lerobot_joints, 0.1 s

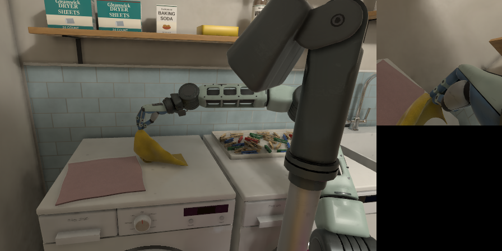R joints 21 49 88 95 -6 27 -49, 747 414 1011, -1 50 -87, -3 87 50, 0, tips 11 38 103, 19 41 105, 3 41 105, -10 39 103, -23 40 92. Camera -96 398 1294, 93 -18 -31, -18 -98 3
{"j1.pos": 20.5, "j2.pos": 49.0, "j3.pos": 88.4, "j4.pos": 94.5, "j5.pos": -5.7, "j6.pos": 27.1, "j7.pos": -48.8, "grip.pos": 0, "thumb_x.pos": 10.8, "thumb_y.pos": 38.2, "thumb_z.pos": 102.7, "index_x.pos": 18.8, "index_y.pos": 41.5, "index_z.pos": 105.3, "middle_x.pos": 2.9, "middle_y.pos": 41.3, "middle_z.pos": 104.6, "ring_x.pos": -10.1, "ring_y.pos": 38.6, "ring_z.pos": 102.5, "little_x.pos": -23.2, "little_y.pos": 40.1, "little_z.pos": 91.8}

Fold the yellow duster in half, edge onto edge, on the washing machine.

{"j1.pos": 20.9, "j2.pos": 46.5, "j3.pos": 87.5, "j4.pos": 95.8, "j5.pos": -6.9, "j6.pos": 24.9, "j7.pos": -44.7, "grip.pos": 0, "thumb_x.pos": 20.1, "thumb_y.pos": 75.5, "thumb_z.pos": 73.7, "index_x.pos": 14.1, "index_y.pos": 14.1, "index_z.pos": 88.4, "middle_x.pos": 4.6, "middle_y.pos": 30.1, "middle_z.pos": 97.5, "ring_x.pos": -10.0, "ring_y.pos": 38.5, "ring_z.pos": 102.5, "little_x.pos": -23.1, "little_y.pos": 40.1, "little_z.pos": 91.8}
